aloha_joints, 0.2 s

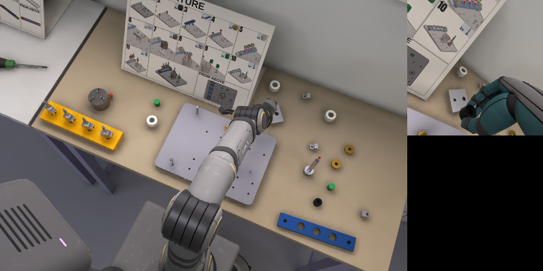R joints -14 4 -13 119 -23 23 34, 498 -8 105, 0 0 -100, 97 -26 0, 12, tips 12 26 104, 18 53 105, 3 49 105. Torso joints 505. Base. Camera 9 -63 1126, 34 16 -93, 44 -90 1
[-0.236, 0.078, -0.224, 2.074, -0.399, 0.393, 0.601, 0.15, 0.012, 0.026, 0.104, 0.018, 0.053, 0.105, 0.003, 0.049, 0.105, 0.505, 0.000, 0.000, 0.000]

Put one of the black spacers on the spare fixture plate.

[-0.343, 0.029, -0.174, 2.116, -0.576, 0.467, 0.880, 0.00, 0.015, 0.044, 0.098, 0.017, 0.038, 0.100, 0.004, 0.045, 0.103, 0.505, 0.000, 0.000, 0.000]
